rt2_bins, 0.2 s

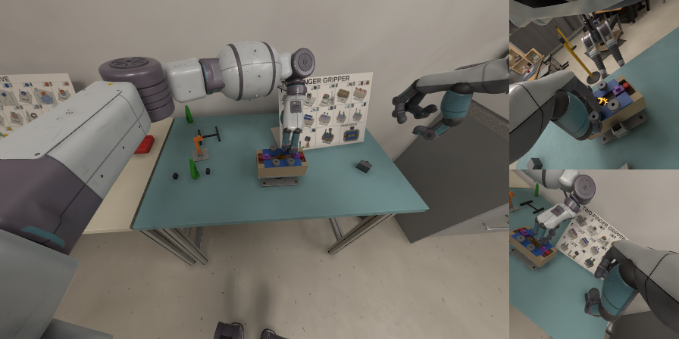R 614 -297 300, 0 -1 -100, 90 43 0, 13, tips 24 34 133, 26 82 135, 9 54 93. L 688 -17 131, -1 -2 -100, 98 21 -2, 16, tips 22 -39 153, 35 -74 154, 9 -77 154. Base. Head 11 51. Camera 202 14 561, 62 12 -77, 18 -98 0

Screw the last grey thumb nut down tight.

0 128 128 128 128 128 128 225 128 128 128 128 128 128 128 128 128 129 128 129 127 129 81 252 128 128 128 128 128 128 128 128 128 128 128 128 128 128
